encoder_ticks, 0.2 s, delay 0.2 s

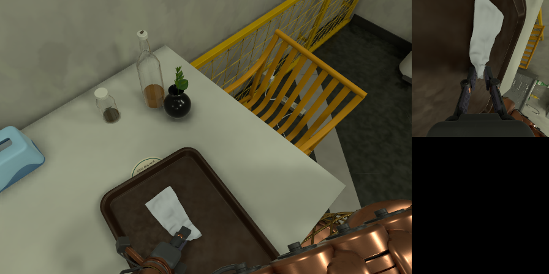R joints -54 23 -5 11 -27 33 47, 461 385 35, 22 -67 -71, 22 -67 71, 18. Torso joints 505. Camera 349 450 718, 35 -38 -86, -70 -71 4
1433,2305,1991,2175,1737,2428,2583,18,505

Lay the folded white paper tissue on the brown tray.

1430,2308,1988,2166,1741,2437,2579,18,505
